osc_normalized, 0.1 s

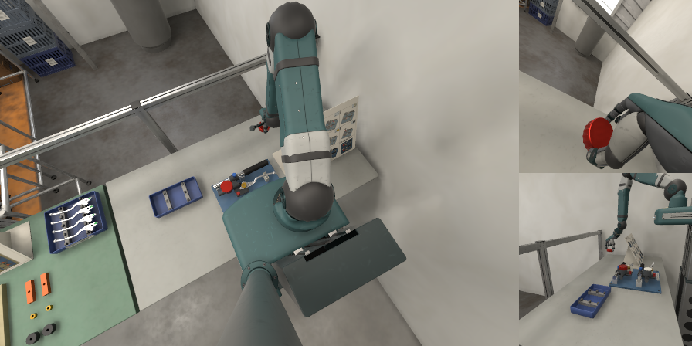R 514 -123 161, 0 0 -100, 96 -30 0, 33, tips 16 14 124, 15 79 125, 6 45 63. Base. Head -25 68. Camera -8 149 1002, 34 -16 -93, -42 -91 0

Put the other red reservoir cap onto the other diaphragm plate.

[0.000, 0.000, 0.000, 0.000, 0.000, 0.000, 0.64, 0.000, 0.000, 0.000, 0.000, 0.000, 0.000, 0.000, 0.000, 0.000, -0.013, 0.000, 0.003, 0.000, 0.000]
